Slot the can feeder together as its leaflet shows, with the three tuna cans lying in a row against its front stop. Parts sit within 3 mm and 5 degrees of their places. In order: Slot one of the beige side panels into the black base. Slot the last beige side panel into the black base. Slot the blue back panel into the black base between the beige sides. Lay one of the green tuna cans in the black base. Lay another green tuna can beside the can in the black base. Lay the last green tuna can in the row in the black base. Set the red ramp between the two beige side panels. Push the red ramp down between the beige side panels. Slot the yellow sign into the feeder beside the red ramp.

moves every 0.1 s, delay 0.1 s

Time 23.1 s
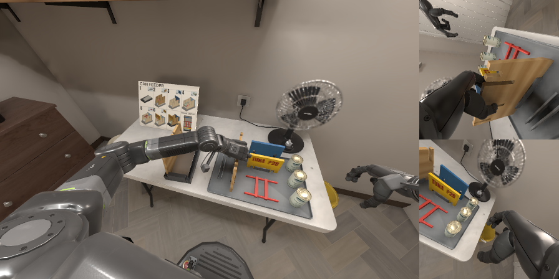C545 R611602297500600500527500596068t515506624i524588626m507589625r490540566l479539560e632527204 L532626350524579557408500539028t515475624i523432626m506432626r490460566l479461559e424590319 E520543

Li498506500m498507501
Lt500495500i499506500m499508499
Li500506500
Lt499497499i500506500m500507498
Lt499494498i500506500m501509497
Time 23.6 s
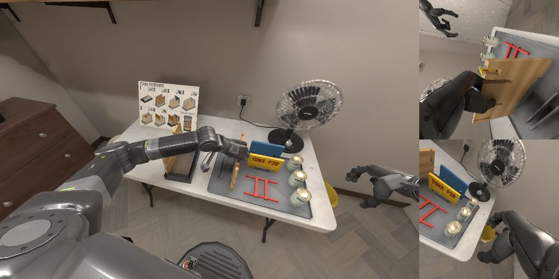C545 R611602297500600500527500596068t515506624i524588626m507589625r490540566l479539560e632527204 L532626350524579557408500539009t516464625i521440626m503441627r490460566l479461559e424590319 E520543

Lt499493497i499507499
Lt498490497i499508498
Lt498488496
Lt498484494
hold
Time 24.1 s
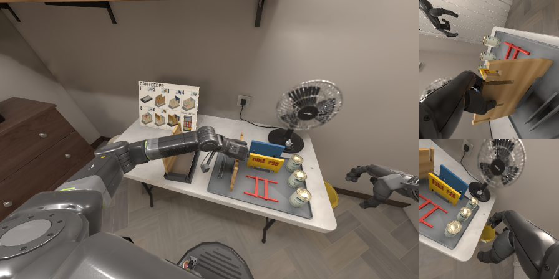C545 R611602297500600500527500596068t515506624i524588626m507589625r490540566l479539560e632527204 L532626350524579557408500539007t516466625i521443627m504444626r490460566l479461559e424590319 E520543

hold
L498491500
L498482500500499500500
L498473500500499500500
L496469500
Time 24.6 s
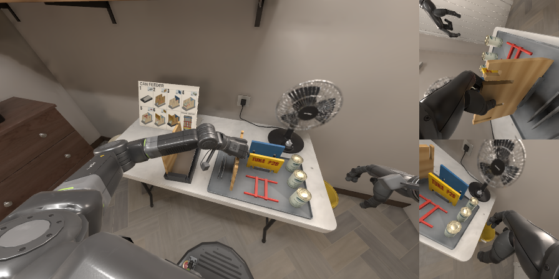C545 R611602297500600500527500596068t515506624i524588626m507589625r490540566l479539560e632527204 L532622350524579557408500539007t515465624i521442627m504444626r490460566l479461559e424589320 E520543

L486465503
L474466505500499500500
L459478510499498500500
L449492513499497500500
L444500515499497501500
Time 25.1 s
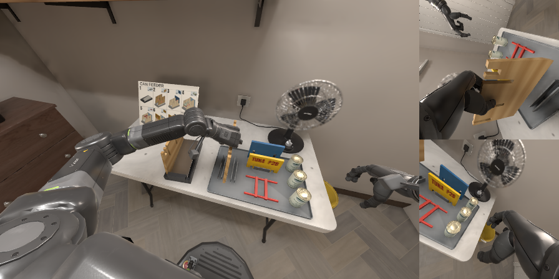C545 R611602297500600500527500596068t515506624i524588626m507589625r490540566l479539560e632527204 L520609353522579557407500537007t515465624i521442627m504443627r490460566l479461559e416581320 E520543

L443502515499497500500
L444502515499497500500
L445502514
L449501514500498501500
L456501512500497500500
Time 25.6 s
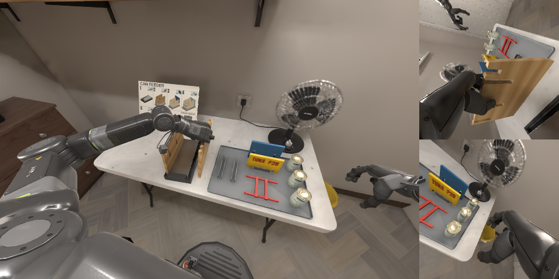C545 R611602297500600500527500596068t515506624i524588626m507589625r490540566l479539560e632527204 L492610361519580557405500533007t515465624i521442627m504443627r490460566l479461559e395574308 E520543

L468501509
L479500506
L489499503
hold
hold
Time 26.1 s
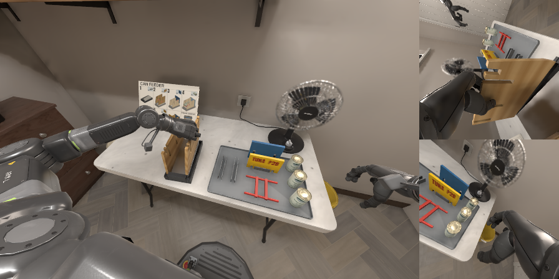C545 R611602297500600500527500596068t515506624i524588626m507589625r490540566l479539560e632527204 L480611365518580557405500530007t515464624i521442627m504443627r490460566l479461559e387570301 E520543

hold
hold
hold
L501499499
hold
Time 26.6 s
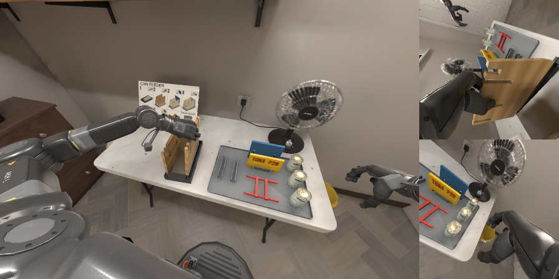C545 R611602297500600500527500596068t515506624i524588626m507589625r490540566l479539560e632527204 L480611365518580557405500530007t515464624i521442627m504443627r490460566l479461559e387570301 E520543

hold
hold
L500502499499501498500
L499505500499501496500
L498506500499501495500e497499497
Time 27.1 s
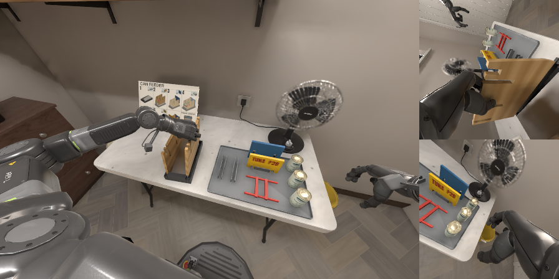C545 R611602297500600500527500596068t515506624i524588626m507589625r490540566l479539560e632527204 L480612364520580556405502531007t515464624i521442627m504443627r490460566l479461559e387570301 E520543

L498503501500501496500
L499501500
hold
hold
L500501500499500499500
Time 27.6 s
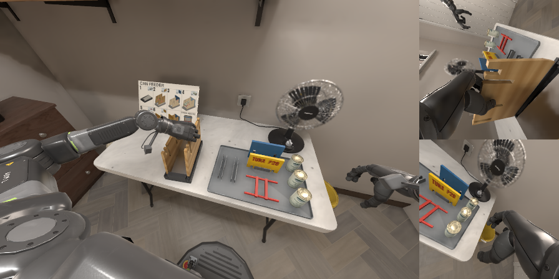C545 R611602297500600500527500596068t515506624i524588626m507589625r490540566l479539560e632527204 L480613364524579556405506532007t515464624i521442627m504443627r490460566l479461559e386570300 E520543

L500504500499501498500
L500506500499501498500
L499506501499500499500
L496504503498499500500
L494503504498499500500
